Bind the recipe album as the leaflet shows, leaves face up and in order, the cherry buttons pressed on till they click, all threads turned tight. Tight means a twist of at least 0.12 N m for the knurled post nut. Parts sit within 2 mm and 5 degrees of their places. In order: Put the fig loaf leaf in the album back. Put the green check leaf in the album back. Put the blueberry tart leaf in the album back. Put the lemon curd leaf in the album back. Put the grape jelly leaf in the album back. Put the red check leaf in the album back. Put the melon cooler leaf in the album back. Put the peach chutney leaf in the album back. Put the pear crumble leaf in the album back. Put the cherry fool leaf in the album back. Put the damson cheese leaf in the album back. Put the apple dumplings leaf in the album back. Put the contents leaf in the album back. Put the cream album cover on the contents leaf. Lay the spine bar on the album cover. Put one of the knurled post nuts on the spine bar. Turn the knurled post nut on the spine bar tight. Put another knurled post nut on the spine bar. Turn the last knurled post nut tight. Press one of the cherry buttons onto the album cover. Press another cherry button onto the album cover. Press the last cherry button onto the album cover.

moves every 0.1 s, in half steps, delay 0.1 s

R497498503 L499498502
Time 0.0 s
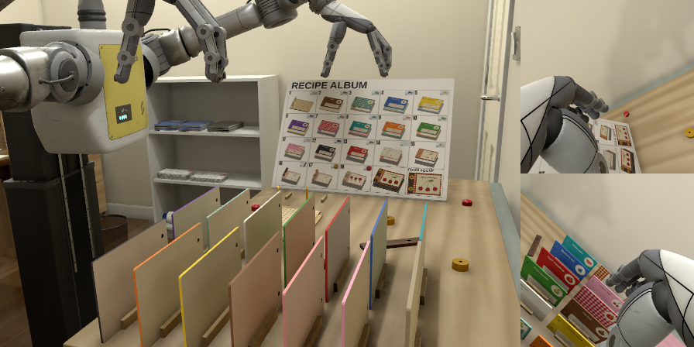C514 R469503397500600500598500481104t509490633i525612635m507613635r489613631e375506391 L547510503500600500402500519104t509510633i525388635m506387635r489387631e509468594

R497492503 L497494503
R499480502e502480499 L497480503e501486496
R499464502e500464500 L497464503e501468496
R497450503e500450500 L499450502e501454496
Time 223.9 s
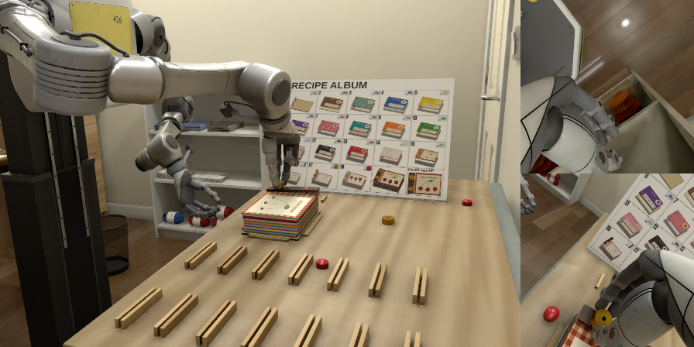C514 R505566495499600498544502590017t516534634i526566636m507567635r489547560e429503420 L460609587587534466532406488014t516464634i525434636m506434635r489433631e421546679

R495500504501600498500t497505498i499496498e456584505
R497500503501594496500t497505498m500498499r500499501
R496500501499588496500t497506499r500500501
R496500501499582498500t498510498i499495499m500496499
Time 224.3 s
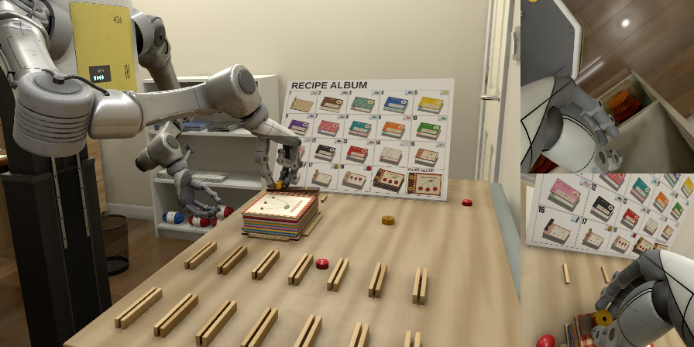C514 R505566495499600500591501542018t516533634i526566635m507568635r489546561e420517420 L460609587587534466532406488014t516464634i525434636m506434635r489433631e421546679

R499500502499578498500t498514496i499492498m499493498
R499500502498578499500t498513496r500500499
R499500502498582501500t498511497i499493498m500495498e535548565
R499500502498588501500t497509497i499495498m500496498r500501499
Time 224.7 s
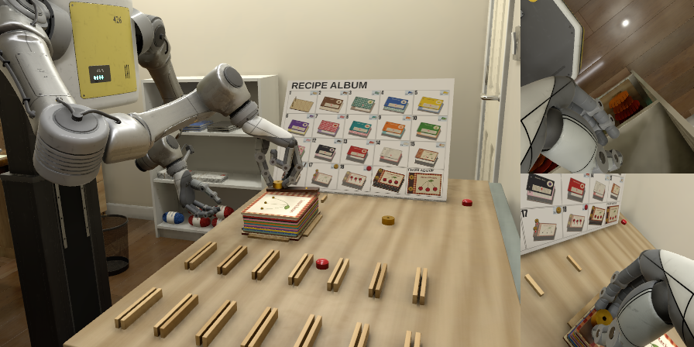C514 R505566495500600501600500494016t516535634i526566635m507567635r489546562e421530429 L460609587587534466532406488014t516464634i525434636m506434635r489433631e421546678

R498500501498598501500t497507498m500497499
R497500505498604501500t497506498i499496499e566516583
R498500507496592501500t497508498e597416524
R499498502496576501500t497508497i499494498m500495498e609346489
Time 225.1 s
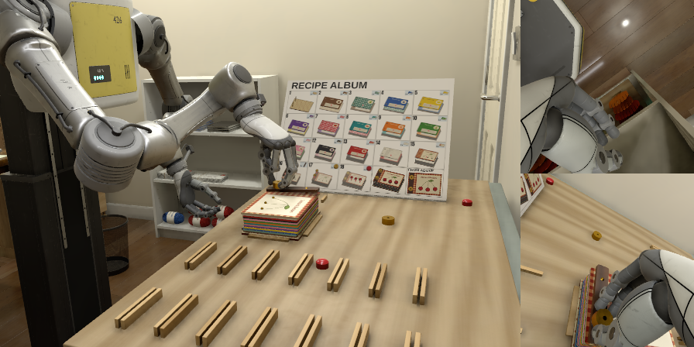C514 R505566495500600502569501428017t516535634i526567635m507568635r489547561e430538445 L460609587587534466532406488014t516464634i525434636m506434635r489433631e421546678

R497498497497568503500t497507498m500492497e596342493
R497496497499554502500t497508498m500493498e568390512
R496496499499530502500t497511497m500493498
R496496499t498513496i498494498
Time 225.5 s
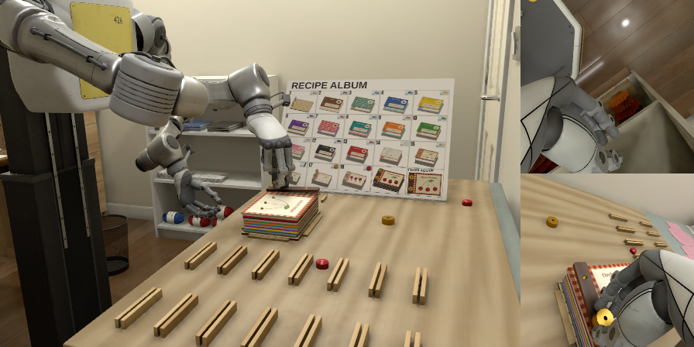C514 R505566495501600500533499406016t516534634i527566635m507568635r489547561e449512444 L460609587587534466532406488014t516464634i525434636m506434635r489433631e421546679

Rt498512496m500493497
Rt497510497r500500499
R496498499500500500500t497510497
Rt497510497m500494498
Rt497510497
Rt497510497
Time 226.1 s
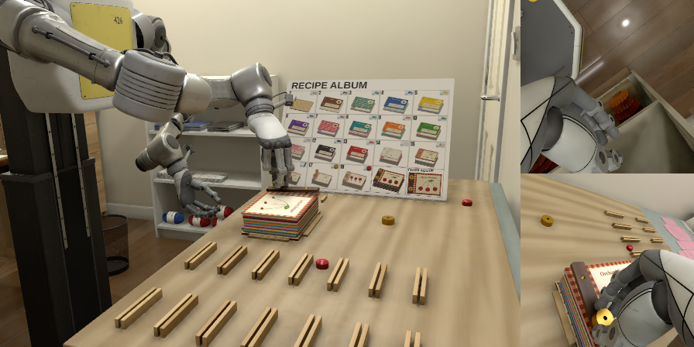C514 R505566495500600500531500405016t516535634i526566635m507568635r489547560e450510445 L460609587587534466532406488014t516464634i525434636m506434635r489433631e421546679

Rt498507498i499496499m500496498
R496498499500498500500t500502500i500499500m500499500e504490499
R496496499500484500500t500499500i500501500m500501500e507462488
R498498499500446500500e502418462
R497498497500410500500t500499500i500501500m500501500e482410439
R495496497502392501500t500499500i500501500
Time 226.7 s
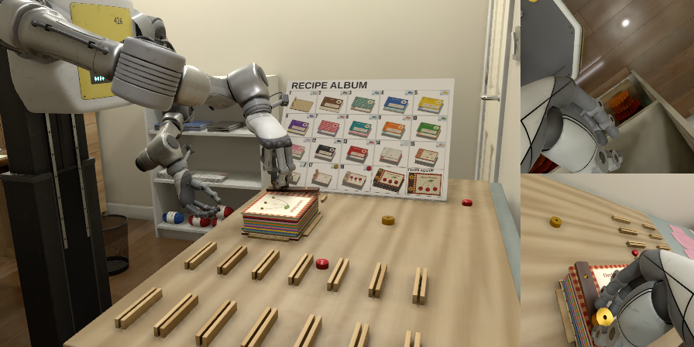C514 R505566495500600500539500408019t516534634i527568635m507569636r489547560e450502442 L460609587587534466532406488014t516464634i525434636m506434635r489433631e421546679

R495498497502388501500t499496500i500503500m500503500
R497498497502388499500i500503500
R498498499502388499500t500498500
R498496499504388499500i500502500r500499503e442454442
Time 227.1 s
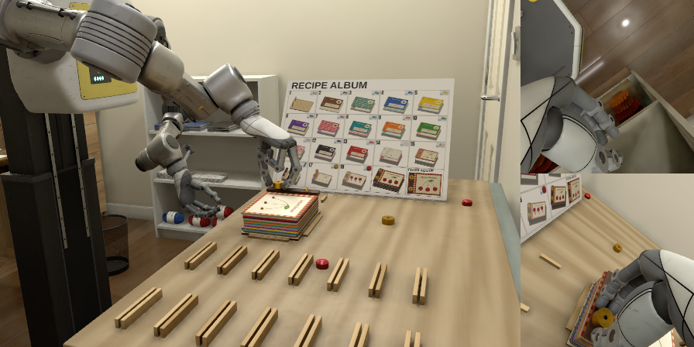C514 R504566495499600499594501467025t515530634i527571635m507572636r489547560e441491428 L460609587587534466532406488014t516464634i525434636m506434635r489433631e421546679

R498496499504386499500t500499500i499501500r500499505
R498496499504388499500i499501500r500499506e484416482
R498498501504388499500r500499506e523378521
R501498502504392499500r500499505
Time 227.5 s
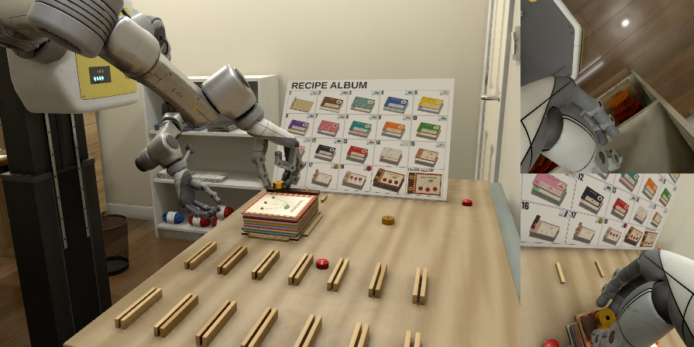C514 R504567495499600498590502544027t515529634i526572635m507573636r489546565e434479420 L460609587587534466532406488014t516464634i525434636m506434635r489433631e421546679

R504496501504396499500r500498504e599332640
R508492498504396499500e605370668
R507488494500392500500e580446633
R499492496499388502500r500500501e557516581
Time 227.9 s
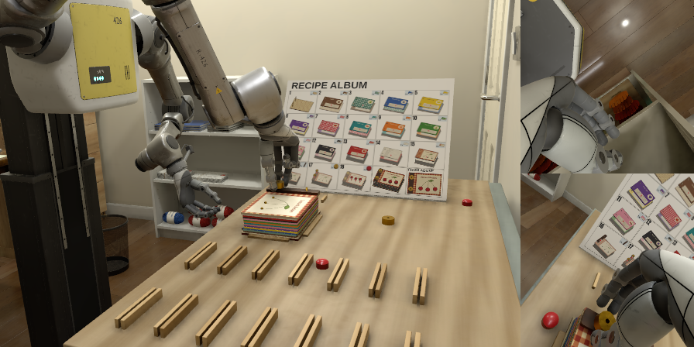C514 R505567496501600501536499593028t515528634i526573635m507573636r489544570e449450441 L460609587587534466532406488014t516464634i525434636m506434635r489433631e421546679

R492500494499388502500e542558544
R494502495499388502500e536580529
R498502499499388502500e534590532
R498502499497388503500e532590539
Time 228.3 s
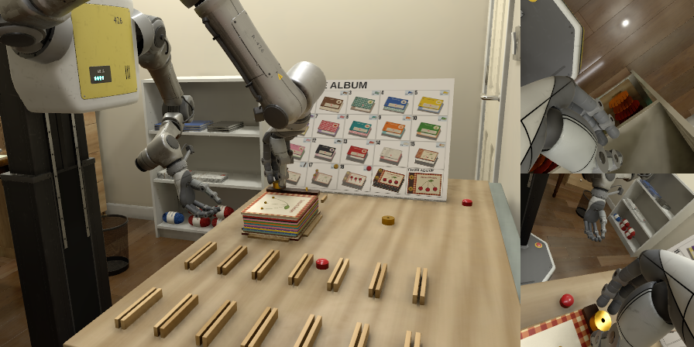C514 R505566495501600501460499592028t515528634i526573635m507573636r489544571e458457452 L460609587587534466532406488014t516464634i525434636m506434635r489433631e421546679

R498502499497394503500e529584544
R499502498498432501500
R500500500498472501500
hold
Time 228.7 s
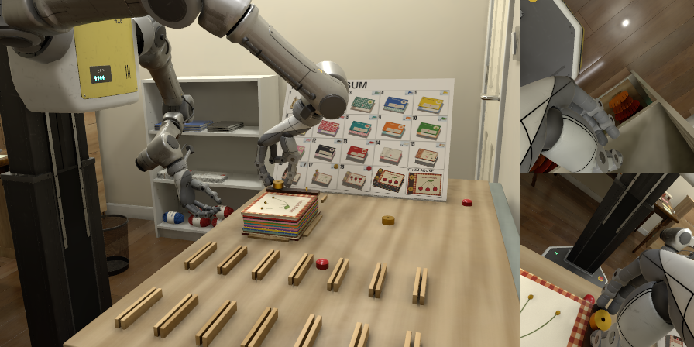C514 R505566495500600501413500549028t515528634i526573635m507573636r489544571e463471458 L460609587587534466532406488014t516464634i525434636m506434635r489433631e421546679

hold
hold
hold
R498500499
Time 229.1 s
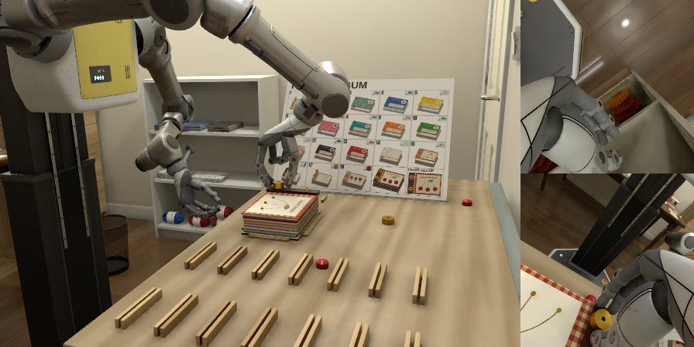C514 R505566495500600500411500545028t515528634i526573635m507573636r489544571e463471459 L460609587587534466532406488014t516464634i525434636m506434635r489433631e421546679

hold
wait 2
Rt500503500i500496500m500496500
Rt501504500i500495500m500494500
R498498499500502500500t501504500i500495500
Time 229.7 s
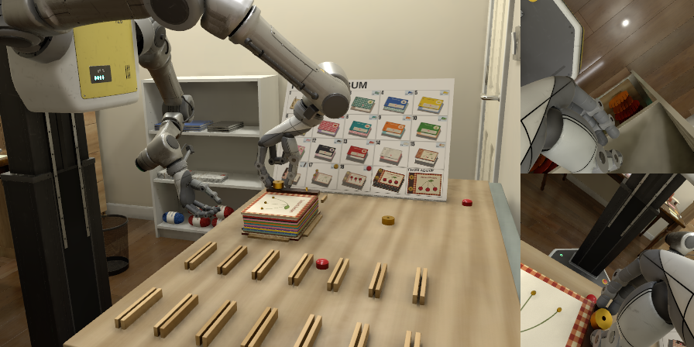C514 R505566495500600500411500545025t515530634i526571635m507571636r489544571e463472459 L460609587587534466532406488014t516464634i525434636m506434635r489433631e421546679

R498498499500510500500t501504500i500497500m500497500
R495500497500544500500t500499500i500499500
R495500497500582500500t500508498i499495498m500495498r500500499
R495498497502606499500t501517495i498491497m499492496r500500497
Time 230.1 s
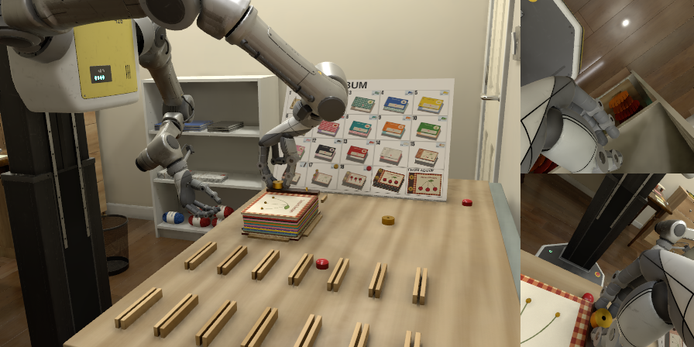C514 R505567495500600499421500562020t515531634i526568636m507567636r489544571e462471457 L460609587587534465532406488014t516464634i525434636m506434635r489433631e421546679

R495498497501612498500t502521493i498491497m499491495
R495496497501612498500t501519494m499492496r500500497
R496496499502612499500t501518494i499491497m500491497r500500497
R494496500502612499500t501517494m500492497r500500497
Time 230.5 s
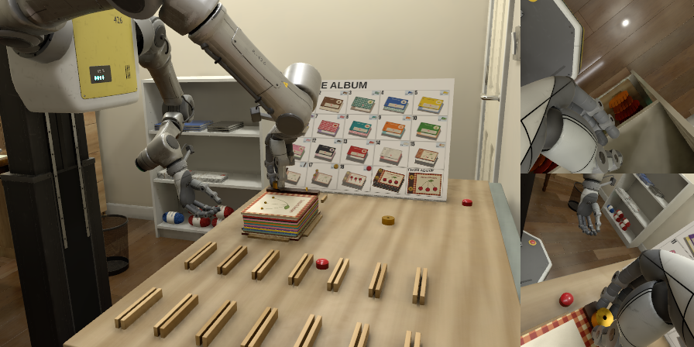C514 R505567495500600499487501599016t516533634i525566635m506565634r489544568e452468439 L460609587587534466532406488014t516464634i525434636m506434635r489433631e421546679

R494496500501612498500t501517494r500500497
R494496502501610498500t501516495r500501497
R494496502501608498500t500516496i499492498m500493497r500501497
R494496502501602498500t500516496r500501497
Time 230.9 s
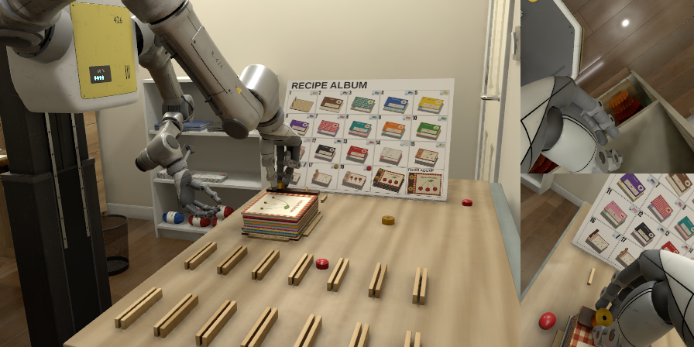C514 R505567495499600500561501579016t516533634i525566635m506565635r489544563e443461430 L460609587587534466532406488014t516464634i525434636m506434635r489433631e421546679

R495496504499594498500t500515496r500501498
R495496504499586498500t500514496i499493498m500494498e516492520
R495496504499580498500t500512496i499494498m500495498r500502499e513518511
R495496504498578501500t500510497i499495498e518530511
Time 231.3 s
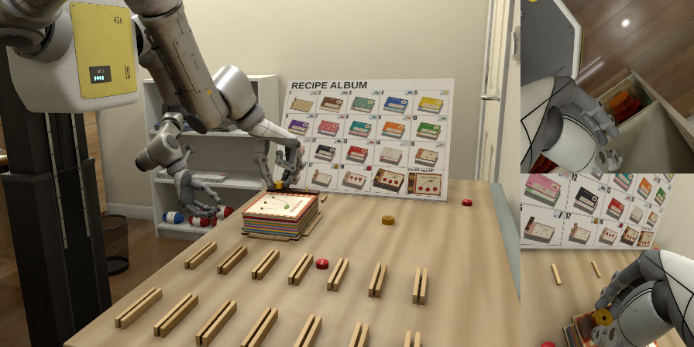C514 R505567494500600501596500526017t516533634i526566635m507566635r489545561e444456433 L460609587587534466532406488014t516464634i525434636m506434635r489433631e421546679

R495498504498578501500t499509497m500496498
R495498504498582501500t499509498i499495499e540514545
R497496503498590499500t499510497m500495498
R497496505498598499500t500512497i499493498m500494498e552510570
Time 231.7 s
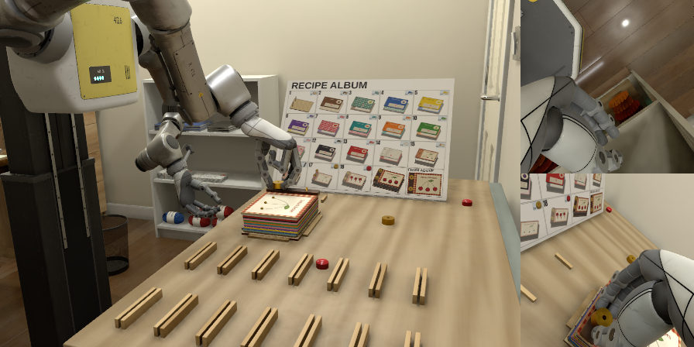C514 R505567494500600501595501470017t516533634i526567635m507566635r489547560e449461437 L460609587587534466532406488014t516464634i525434636m506434635r489433631e421546679

R499498504498606501500t500511497i499494498
R499498504496610501500t499511497e549516577
R497496505496604501500t499511497m499495498
R497496505496566501500t499510497i499496498m499496498
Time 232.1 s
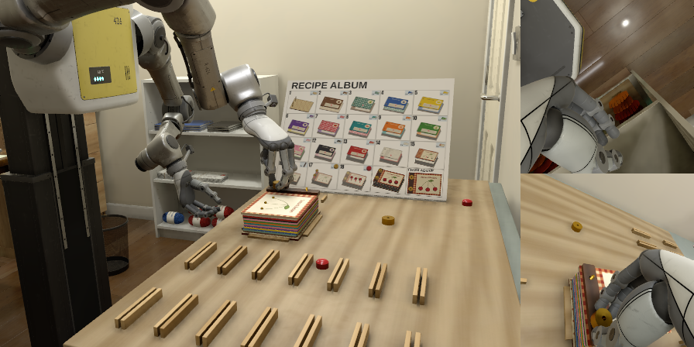C514 R505567495500600501550501413017t516533634i526566635m507566635r489547560e458464450 L460609587587534466532406488014t516464634i525434636m506434635r489433631e421546679

R499496502498526501500t499509497
R498496501t499509497m500495498
Rt499512497i499493499m500494498
Rt500510497i499494499m500495498
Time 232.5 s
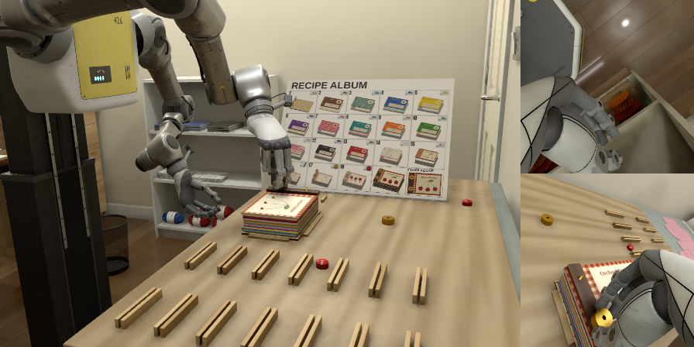C514 R505567495500600500532500405017t516533634i526567635m506566635r489547560e461467455 L460609587587534466532406488014t516464634i525434636m506434635r489433631e421546679

Rt500503499i500498499m500498499
R499498502500492500500t500499500i500500499m500500499
R498498501500456500500t500499500i500501499m500501500e488482479
R498496501500416500500t500499500m500501500
R498496499502394499500t500498500i500501500m500501500e461476436
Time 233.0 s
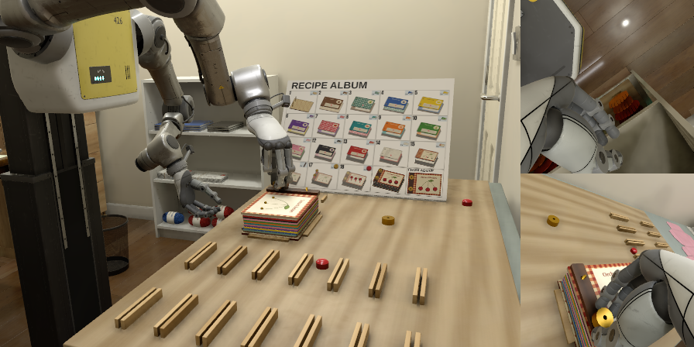C514 R505567495500600500543500410020t516532634i526568635m506567635r489547560e460466454 L460609587587534466532406488014t516464634i525434636m506434635r489433631e421546679

R496498499502390499500t499497500i500503500m500503500
R496500499502388499500t500498500e446484422
R495500497502388499500m500503500r500499502
R495498497502388501500t500499500i500502501m500503500r500498506e443490431
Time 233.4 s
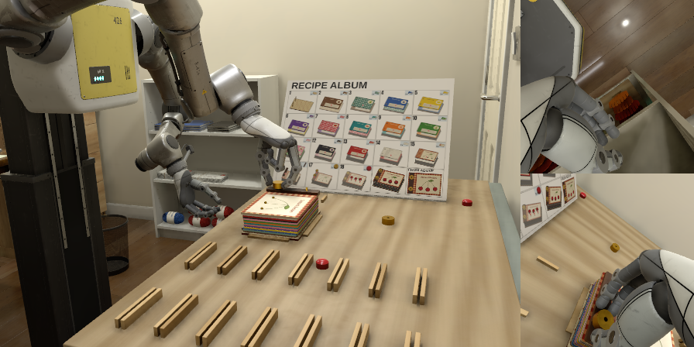C514 R505566495500600499593500464025t515529634i526570635m506570635r489547560e452461441 L460609587587534466532406488014t516464634i525434636m506434635r489433631e421546679

R494498495504388501500r500497507e448492442
R497498497504388501500r500498507
R497500497504388499500r500499505
R497500497502388501500
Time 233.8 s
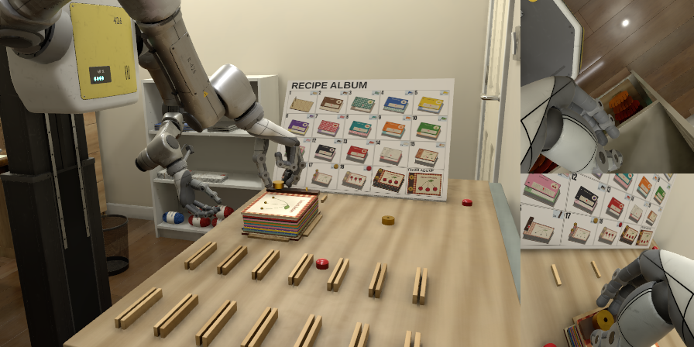C514 R505566495500600499592501540028t515529634i526573636m506573635r489544568e443458431 L460609587587534466532406488014t516464634i525434636m506434635r489433631e421546679

R499498496502390501500
R499496498502390501500r500500501
R498498499502390501500e540528538
R499498498501388502500
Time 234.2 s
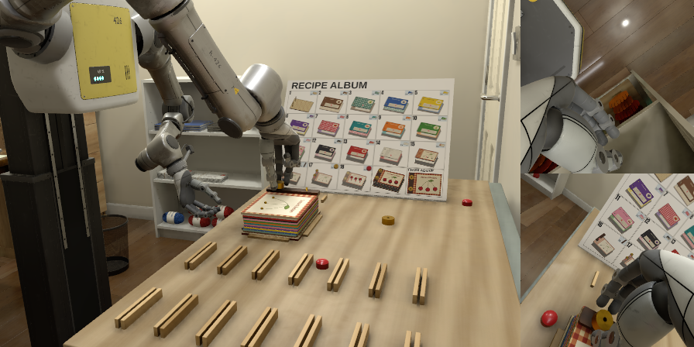C514 R505566495501600499536501593028t515529634i526573636m506573635r489544571e445459433 L460609587587534466532406488014t516464634i525434636m506434635r489433631e421546679

R499500498501388502500e555552559
R500498500501388502500
R498500501499390502500
R499498502499390502500e552544585
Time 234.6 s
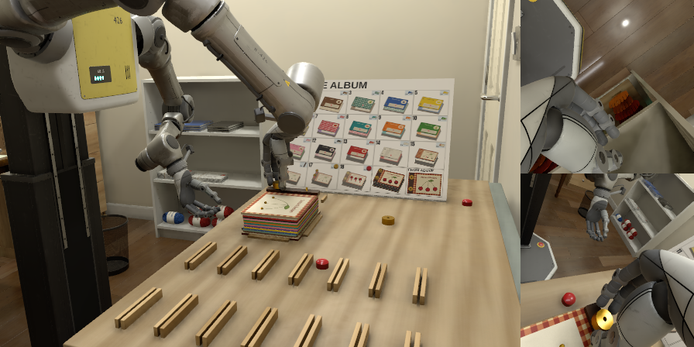C514 R505567494501600501459500591028t515529634i526573636m506573635r489544571e454467443 L460609587587534466532406488014t516464634i525434636m506434635r489433631e421546679

R499498502497398503500
R500498500497434503500
R498498501498472501500
hold
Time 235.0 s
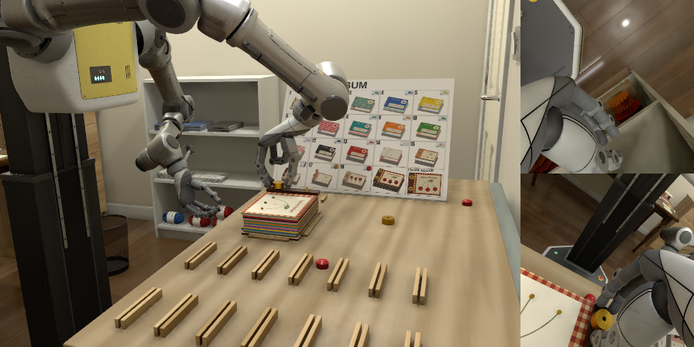C514 R505566495500600500412500547028t515529634i526573636m506573635r489544571e463473457 L460609587587534466532406488014t516464634i525434636m506434635r489433631e421546679

hold
Ri500497500m500498500
Rt501504501i500494500m500495500
R498498501500502500500m500495500
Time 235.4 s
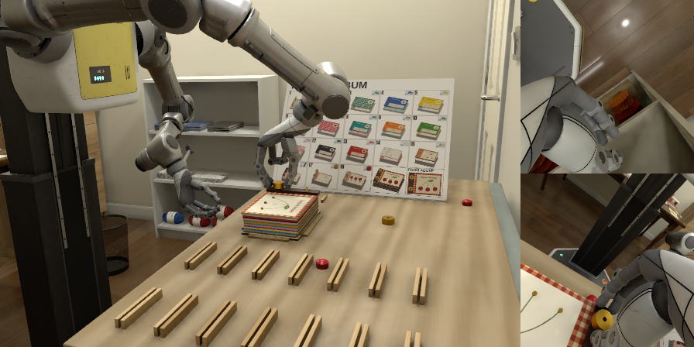C514 R505566495500600500411500545028t515529634i526572636m506573635r489544571e463473458 L460609587587534466532406488014t516464634i525434636m506434635r489433631e421546679

R498498499500510500500t501504500i500496500m500495500
R498498499500544500500i499498499m500499499
R495500497500584500500t501510497i499495498m500497498r500500498
R494498495500606500500t502517495i498492497m500494497r500500497
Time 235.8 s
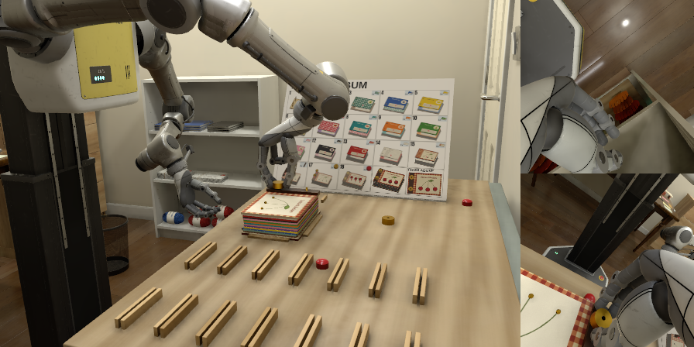C514 R505566495500600500417500555020t515531635i526567636m506567635r489544571e462473456 L460609587587534466532406488014t516464634i525434636m506434635r489433631e421546679

R495498497502612499500t502521493i498490497m500492497r500500497
R496496499502612499500t502521493i498489497m500491497r500500497e441474417
R496496499501612498500t501520493r500500497
R496496499501610498500t501520493r500500497
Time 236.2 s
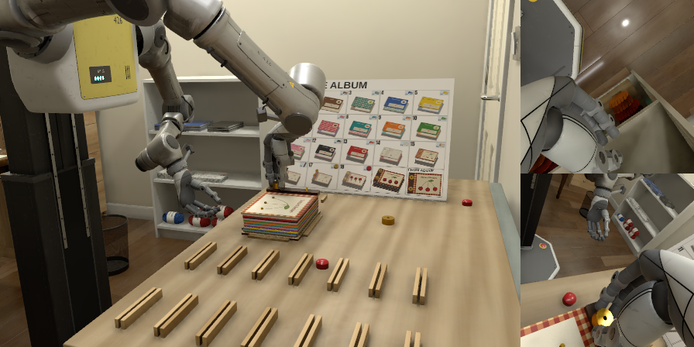C514 R505567495499600499478501597015t516534634i526565635m507566634r489544568e451469438 L460609587587534466532406488014t516464634i525434636m506434635r489433631e421546679

R496496501501610498500t501518494i498491497m500493497r500500497
R496496501501610498500t501517495i498492497m500494497r500501497
R496496501501610498500t500515495i499493497r500501497
R496496501501604498500t500514496i499493498m500495498
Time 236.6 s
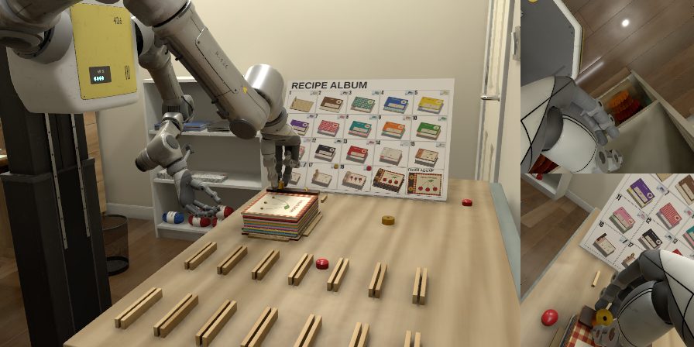C514 R505567495499600499544501590015t516534634i526565635m507566634r489544564e443461430 L460609587587534466532406488014t516464634i525434636m506434635r489433631e421546679

R496496501499594498500t500513496i499494498r500501498
R497496503499586498500t500513496e520482527
R497496503499580498500t500513496r500501499e517510516
R496496501498578501500t500513496r499501499e518524513
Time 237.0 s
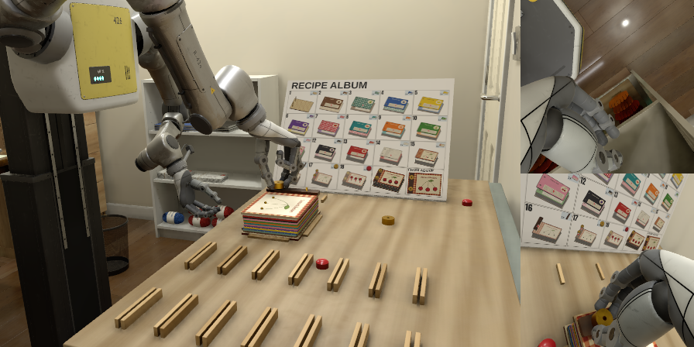C514 R505567495500600501594500533016t516534634i526565635m507566635r489545561e445455434 L460609587587534466532406488014t516464634i525434636m506434635r489433631e421546679

R496496501498578501500t500513496
R497498503498582501500t500513496e541508548
R497496503498588499500t500513496i498493498
R499496502498598499500t500513496m499494497e550508571
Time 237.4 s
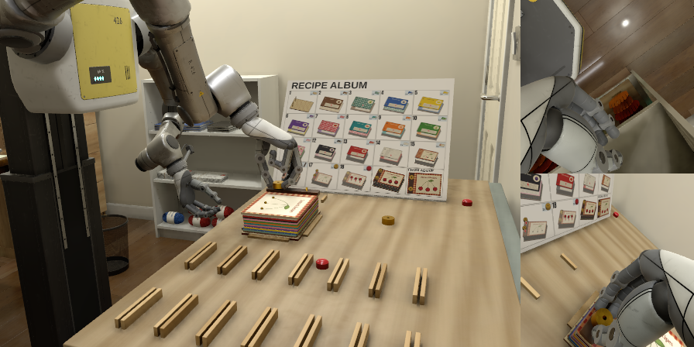C514 R505567495499600501597501477016t516534634i526566635m507566635r488546560e450459438 L460609587587534466532406488014t516464634i525434636m506434635r489433631e421546679

R499496502498606501500t500514496
R499496502496610501500t500514496e547516578
R496496501496604501500t500514496
R496496501496568501500t500514496
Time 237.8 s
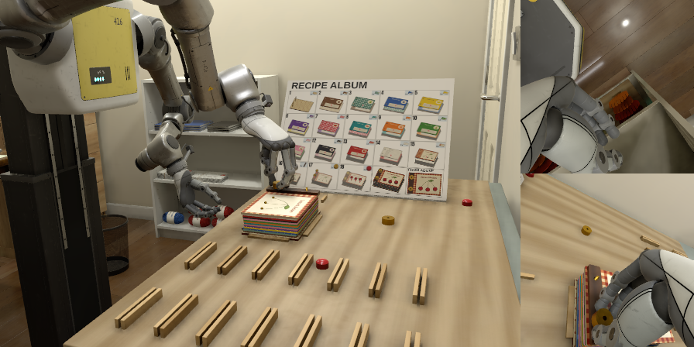C514 R505567495500600501558501419015t516534634i526566635m506566634r488546560e459462452 L460609587587534466532406488014t516464634i525434636m506434635r489433631e421546679

Rt500514496
Rt499513496
R496496499500500500500t499513496i498492497
Rt499510497i499494498m500496498
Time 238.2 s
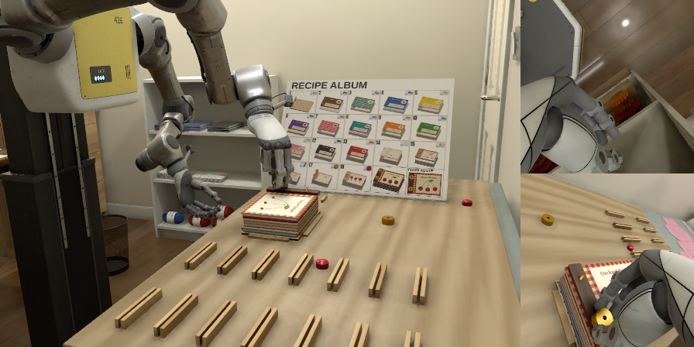C514 R505567495500600500532500405015t516535634i526566635m506566634r488546560e462464457 L460609587587534466532406488014t516464634i525434636m506434635r489433631e421546679

Rt500503499i500498499m500498499
R498496501500492500500t500499500i500500501m500501500
R498496501500456500500i500501500e488482481
R498498499500416500500t500499500
